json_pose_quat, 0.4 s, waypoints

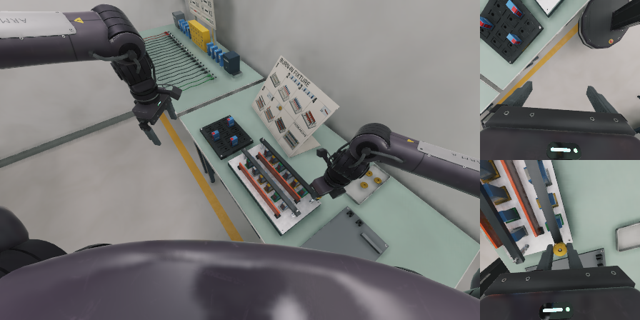R 374 -262 113, 0 0 -100, 43 -90 0, 26. L 508 283 273, 0 -1 -100, -99 16 0, 110. Base. Camera 126 4 697, 54 4 -84, 7 -100 0
{"right": {"position": [0.374, -0.262, 0.113], "rotation": [0.001, -0.975, -0.223, 0.000], "gripper": 0.026}, "left": {"position": [0.508, 0.283, 0.273], "rotation": [0.004, 0.648, -0.761, 0.001], "gripper": 0.110}, "base": [0.000, 0.000, 0.000]}

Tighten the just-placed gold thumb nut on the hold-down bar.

{"right": {"position": [0.374, -0.262, 0.114], "gripper": 0.041}}
